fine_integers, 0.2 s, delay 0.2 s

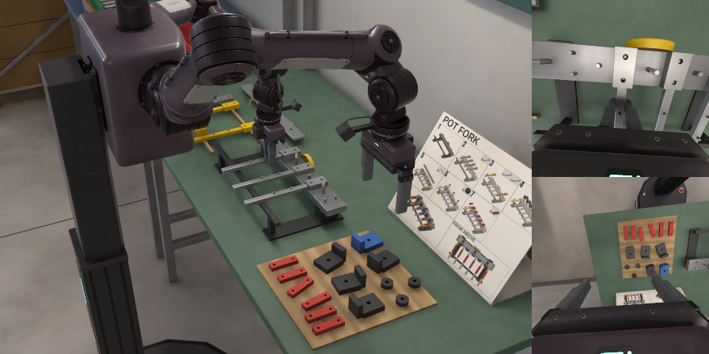R 383 -477 365, 0 0 -100, 0 100 0, 110. L 415 144 82, 0 0 -100, 0 -100 0, 16. Base. Camera -221 -1352 1084, 32 77 -55, 92 -40 -3
38325,-47657,36450,-8,-31396,-33,11000,41543,14438,8192,31411,64,-25,1550,0,0,0

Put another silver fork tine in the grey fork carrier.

38333,-47632,36456,-10,-31406,-16,11000,41554,14417,7306,31420,42,-17,50,-4,8,-1
